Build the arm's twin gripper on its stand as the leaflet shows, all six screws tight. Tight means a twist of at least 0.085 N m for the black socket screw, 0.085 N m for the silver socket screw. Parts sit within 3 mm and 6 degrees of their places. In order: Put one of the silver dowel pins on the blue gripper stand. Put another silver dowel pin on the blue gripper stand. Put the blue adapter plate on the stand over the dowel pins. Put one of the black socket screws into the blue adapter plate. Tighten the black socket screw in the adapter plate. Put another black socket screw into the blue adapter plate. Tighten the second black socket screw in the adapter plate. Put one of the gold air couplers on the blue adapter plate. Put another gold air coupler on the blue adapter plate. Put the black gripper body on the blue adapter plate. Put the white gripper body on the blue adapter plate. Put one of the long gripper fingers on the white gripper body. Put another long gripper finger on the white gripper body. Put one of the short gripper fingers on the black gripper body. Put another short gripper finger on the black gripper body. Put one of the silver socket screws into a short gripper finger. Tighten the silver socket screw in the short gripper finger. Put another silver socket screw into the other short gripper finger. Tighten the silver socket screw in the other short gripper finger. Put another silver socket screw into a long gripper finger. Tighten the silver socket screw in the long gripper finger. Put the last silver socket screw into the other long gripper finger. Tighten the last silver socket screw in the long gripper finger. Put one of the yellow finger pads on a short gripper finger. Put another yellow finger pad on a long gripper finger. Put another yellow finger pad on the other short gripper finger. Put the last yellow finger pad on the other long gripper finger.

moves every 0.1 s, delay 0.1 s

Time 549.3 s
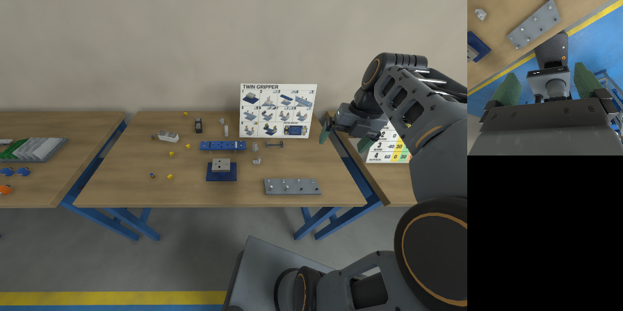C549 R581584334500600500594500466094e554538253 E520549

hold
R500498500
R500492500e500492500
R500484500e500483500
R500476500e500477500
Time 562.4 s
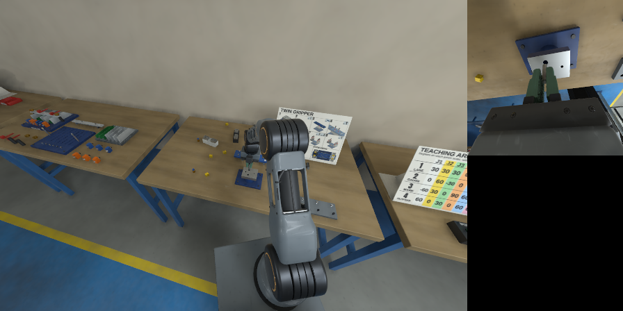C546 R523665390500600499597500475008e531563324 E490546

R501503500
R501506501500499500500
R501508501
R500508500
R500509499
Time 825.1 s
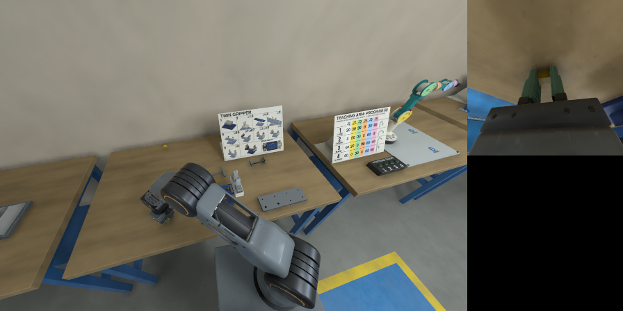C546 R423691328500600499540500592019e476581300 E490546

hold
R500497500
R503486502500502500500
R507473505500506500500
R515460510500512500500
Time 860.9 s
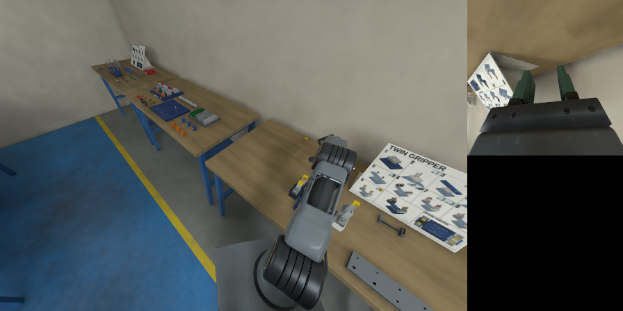C546 R645668400557581512478501598041e576588330 E490546

R500500500 B568500500
B571500500
B570500500
B569500500
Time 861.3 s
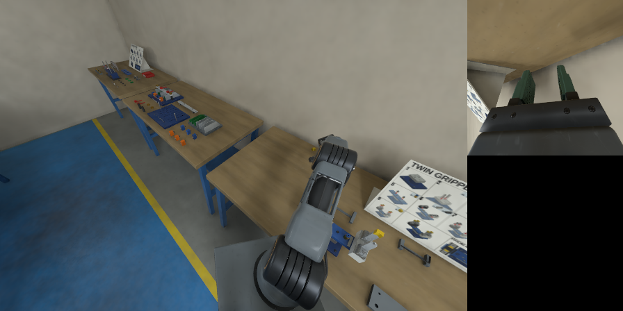C546 R645668400557581512478501598041e576588330 E490546

B565500500
B559500500
B553500500
B546500500
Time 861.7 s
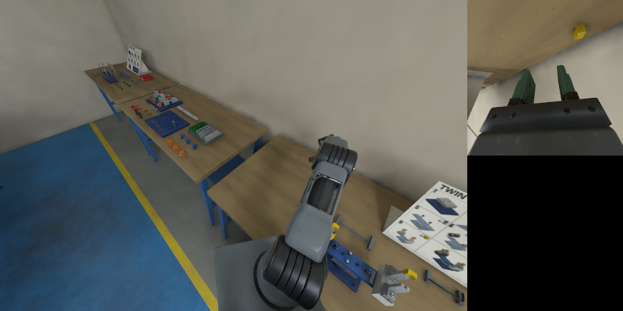C546 R645668400557581512478501598041e576588330 E490546

B538500500
B527500500
B517500500
hold
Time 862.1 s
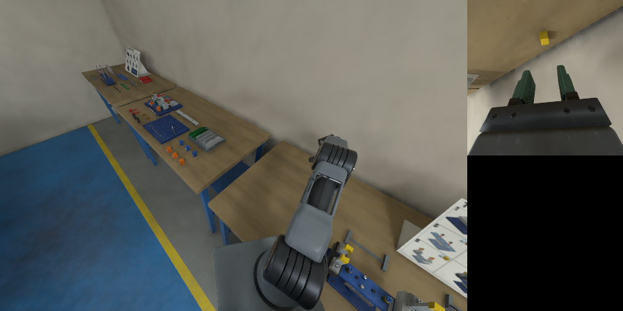C546 R645668400557581512478501598041e576588330 E490546

hold
hold
hold
hold
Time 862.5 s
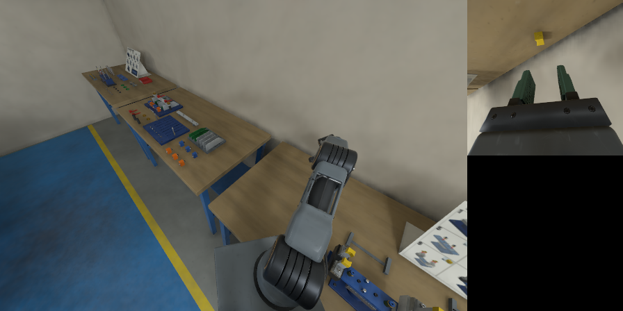C546 R645668400557581512478501598041e576588330 E490546

hold
R500502499
R503513497
R506524495
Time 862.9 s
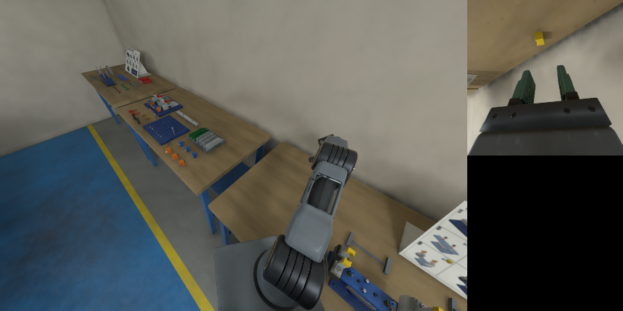C546 R645668400557581512478501598041e576588330 E490546

R507527494
R505521496
R502512498
hold
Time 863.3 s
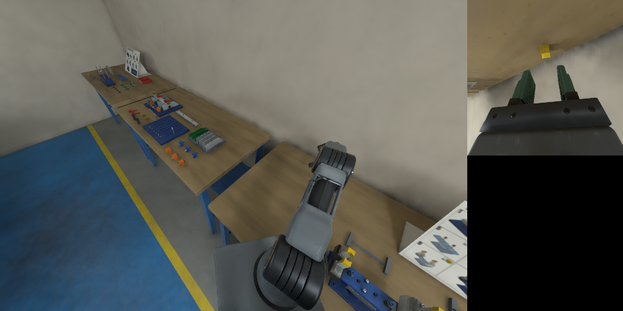C546 R647678398557581512478501598041e579594331 E490546

hold
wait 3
R499500501
hold
hold
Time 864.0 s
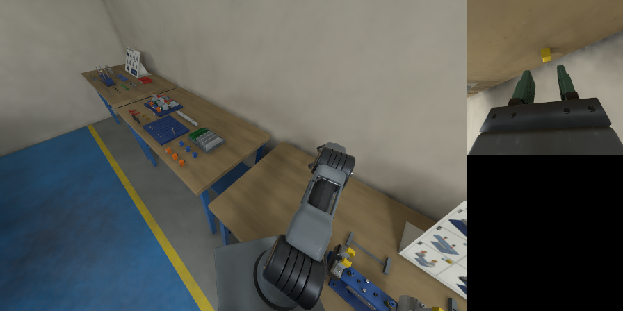C546 R647679398557581512478501598041e579595331 E490546

hold
R506505502
R512511505500501501500
R511516504
